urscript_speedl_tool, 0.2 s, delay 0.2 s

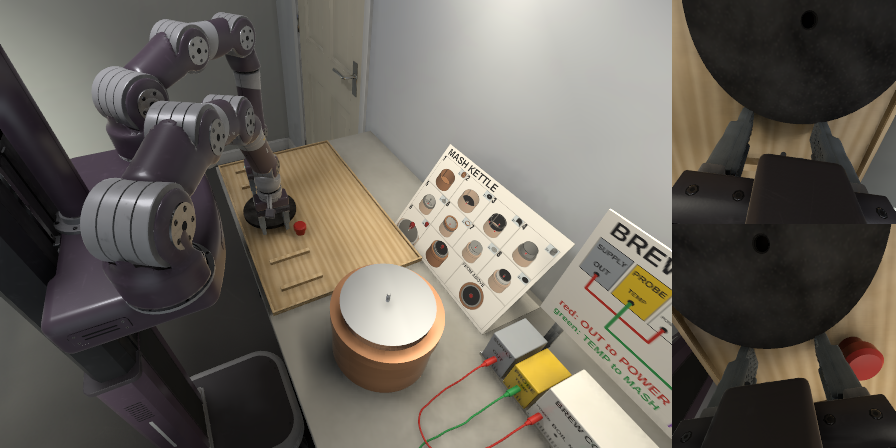R -185 785 792, 1 100 -1, 95 0 32, 60. L -243 782 967, 0 100 1, -95 0 -33, 60. Base. Camera 819, 0 70 72, 100 0 0

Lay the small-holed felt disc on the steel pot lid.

speedl(in_tool([-0.056, 0.013, -0.132, 0.00, 0.00, 0.00]), a=5) # right
rq_move(92) # right
speedl(in_tool([0.055, -0.012, -0.134, 0.00, 0.00, 0.00]), a=5) # left
rq_move(93) # left
set_base([0.000, 0.000, 0.00])
